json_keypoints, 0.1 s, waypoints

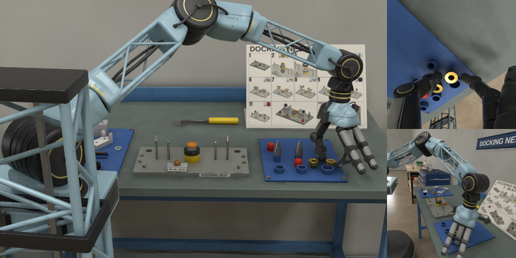R 547 -660 33, -11 4 -99, -67 -74 4, 39, tips 0 -32 176, 30 121 160, 0 30 178, -30 121 160. Base. Camera -911 -462 750, 91 13 -40, 14 -99 -1
{"arm": {"points": [559.9, -665.4, 152.7, 567.0, -638.1, 32.3, 526.9, -682.0, 34.7], "thumb": [0.0, -32.5, 176.3], "index": [30.3, 121.2, 160.1], "middle": [0.0, 30.3, 178.2], "ring": [-30.3, 121.5, 159.9]}, "base": [0.0, 0.0, 0.000]}

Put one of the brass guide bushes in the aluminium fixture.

{"arm": {"points": [559.4, -664.8, 153.9, 566.7, -637.7, 33.5, 526.5, -681.7, 35.9], "thumb": [0.0, -31.0, 176.3], "index": [30.3, 125.6, 155.8], "middle": [0.0, 30.2, 178.0], "ring": [-30.3, 125.8, 155.6]}, "base": [-0.3, 0.0, 0.000]}
